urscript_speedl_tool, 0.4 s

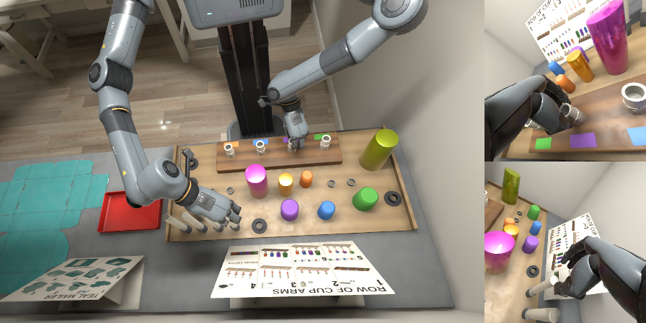R -145 688 183, 1 100 0, 91 -1 -42, 40, tips 17 19 123, 26 75 125, 6 75 125, -13 40 67. L 72 838 473, 1 100 -1, -36 1 93, 21, tips 17 -26 124, 25 -65 125, 6 -63 124, -13 -42 57. Base. Camera 948, -12 89 43, 99 14 0

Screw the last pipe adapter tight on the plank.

speedl(in_tool([0.000, 0.000, 0.000, 0.00, 0.00, 0.00]), a=5) # right
rq_move(150) # right
set_thumb([0.000, 0.000, 0.000]) # right
set_index([0.000, 0.000, 0.000]) # right
set_middle([0.000, 0.000, 0.000]) # right
set_ring([0.000, 0.000, 0.000]) # right
speedl(in_tool([0.001, 0.000, 0.000, 0.00, 0.00, 0.24]), a=5) # left
rq_move(238) # left
set_thumb([0.000, 0.000, 0.000]) # left
set_index([0.000, 0.000, 0.000]) # left
set_middle([0.000, 0.000, 0.000]) # left
set_ring([0.000, 0.000, 0.000]) # left
set_base([0.000, 0.000, 0.000])
